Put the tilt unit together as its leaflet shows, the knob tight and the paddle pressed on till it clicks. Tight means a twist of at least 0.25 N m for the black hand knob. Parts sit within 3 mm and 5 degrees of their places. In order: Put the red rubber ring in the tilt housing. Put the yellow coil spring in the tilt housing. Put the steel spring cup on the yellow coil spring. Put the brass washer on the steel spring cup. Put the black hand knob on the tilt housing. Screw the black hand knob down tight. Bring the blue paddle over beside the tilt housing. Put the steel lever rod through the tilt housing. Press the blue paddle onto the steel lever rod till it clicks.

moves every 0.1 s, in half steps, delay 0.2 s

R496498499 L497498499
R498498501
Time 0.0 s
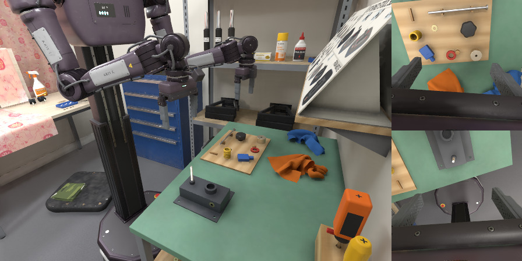C526 R487562396500600500433500426110e402534415 L554567476500600500567500574110e474535507

R506494498497496497500
R517486494491488492500 L496498501
R529476491486480488500
R541468489480472483500
R553458489475464481500
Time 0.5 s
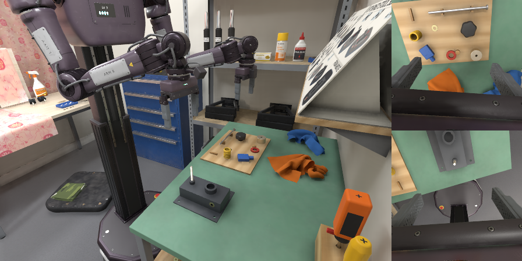C526 R489561395502600497436499423110e402534413 L554567476500600500567500574110e474535507

R564450496470452478500
R572442508462438474500
R579434517456428474500
R581430529450418476500
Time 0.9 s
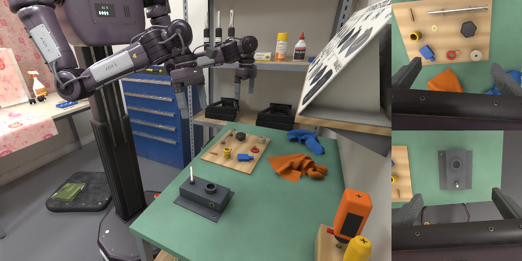C526 R501552393519596481459490409110e406532406 L554567476500600500567500574110e474535507

R577430544445410478500
R565438559439402480500e518462427
R551452572432398486500e514456426
R533472582428394492500
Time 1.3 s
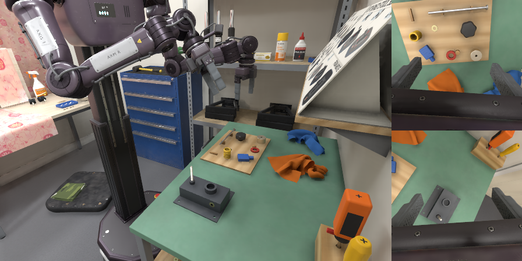C526 R519538400551580469513457411110e411526392 L554567476500600500567500574110e474535508

R512498582424392499500
R484528574422390506500
R458558558422390513500e503424425
R439572526426394518500e500416429
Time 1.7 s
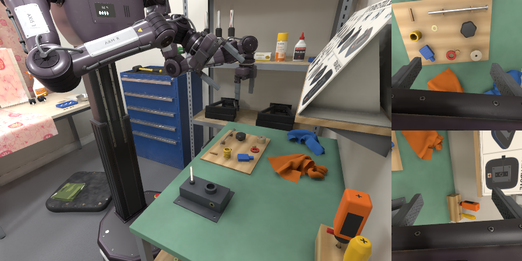C526 R528532417576563482559422478110e414514376 L554567476500600500567500574110e474535508

R443558481433410520500e498412435
R450538443437424518500e495410445
R450526422442430521500e493406452
R443522407447434524500e486404458
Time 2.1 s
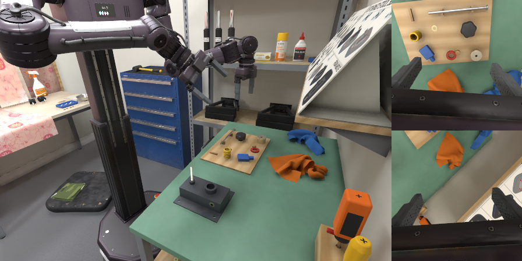C526 R518545422572569504551443564110e414497360 L554567476500600500567500574110e474535508

R435514395450440527500e480406464
R426506387455446529500e474410471
R419496385462452531500e469410476
R418486388468458531500e469414483
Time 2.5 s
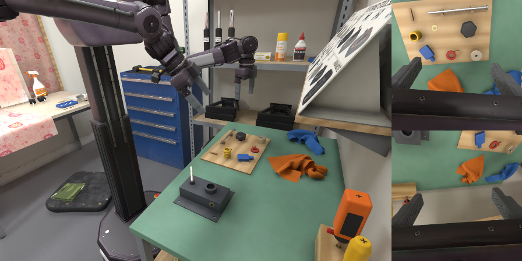C526 R506550402556583505514484598110e410476350 L554567476500600500567500574110e474535507

R415478393474464531500e463422489
R414472402481468531500e462432493
R413468413486472530500e461438498
R417464424490476526500e465446501
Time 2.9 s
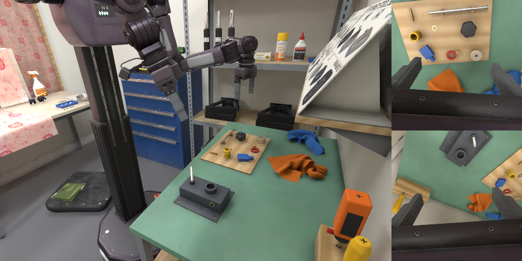C526 R488548378535594498482509598110e401457346 L554567476500600500567500574110e474535508

R422462435493480525500e467454502
R428462446497484522500e468458504 L498498501
R434466458500488519500e470464505
R441468468503490516500e475472506
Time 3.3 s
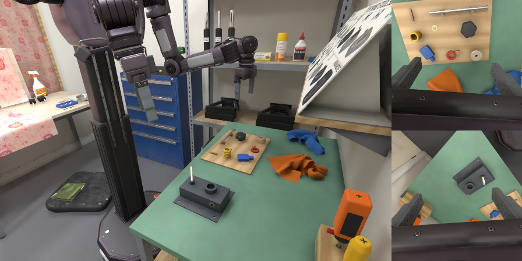C526 R469541360515599496461510592110e392445346 L554567476500600500567500574110e474535508

R450470476504490511500e478480505
R459476484503492510500e485482505
R467482490502496508500e491486505
R477486493502498506500e495490504
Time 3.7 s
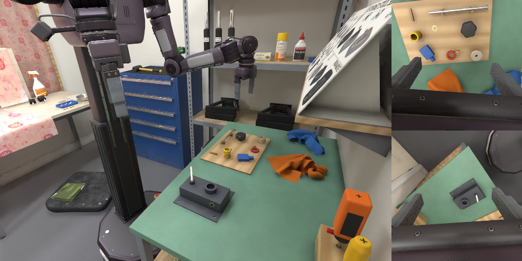C526 R457534353504600498452504588110e384439347 L554567476500600500567500574110e474535508

R486492496501498504500
R494496500
hold
hold
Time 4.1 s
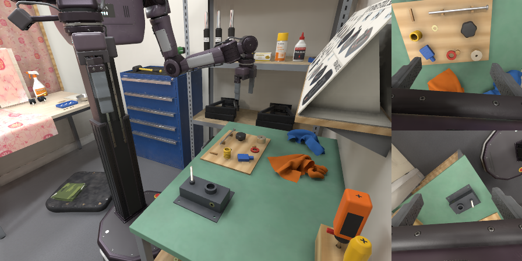C526 R451531351500600500450500587110e381436348 L554567476500600500567500574110e474535508

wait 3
R497498503
R495498504
hold
hold
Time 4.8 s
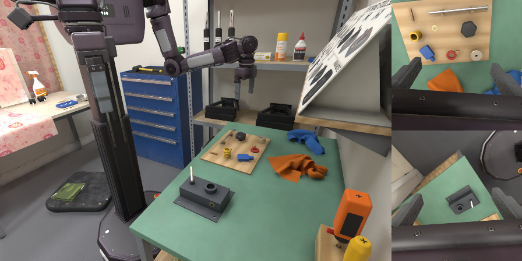C526 R451531351500600500450500587110e381436348 L554567476500600500567500574110e474535508

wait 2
L501496497501502497500
L506494492503506495500
L511488482501510491500
L516484472503514489500
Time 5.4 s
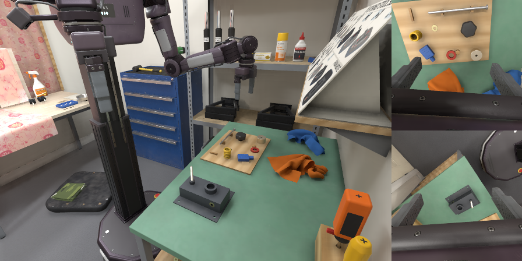C526 R451531351500600500450500587110e381436348 L554567476501600500567499574110e474535508

L520478464505518484500e515496493
L523474453506522479500e514496491
L525468440505526475500e518496492
L525462427506530473500e523494493
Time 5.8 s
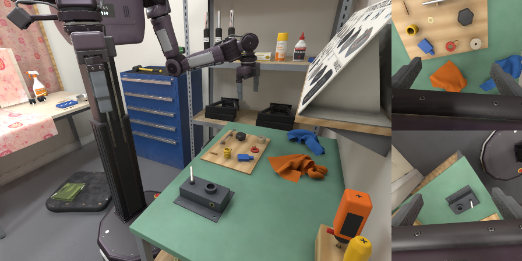C526 R451531351500600500450500587110e381436348 L558564470510600503574491566110e476534507

L520456412505536469500e524492490
L513452397502542466500e524492490
L504446381499546465500
L490440366495552464500
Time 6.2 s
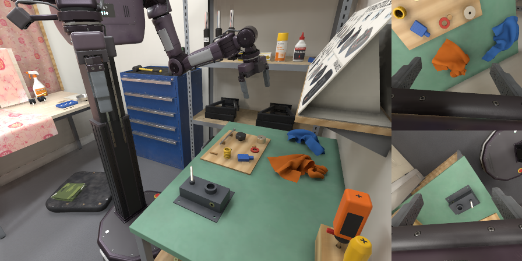C526 R451531351500600500450500587110e381436348 L563556453530595502584472547110e480533506

L477434358492556461500
L467424357490558457500
R499498503 L463412365488558456500e561468501
L460408376486556456500e573456506
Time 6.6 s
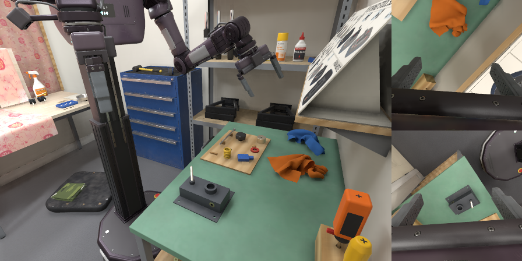C526 R451531351500600500450500587110e381436348 L562544424553583484585449515110e487530505

L453412393486556458500e577446511
L444428411492558461500e577438517
L434452431496560468500e573430523
L428478452500558475500e566424529
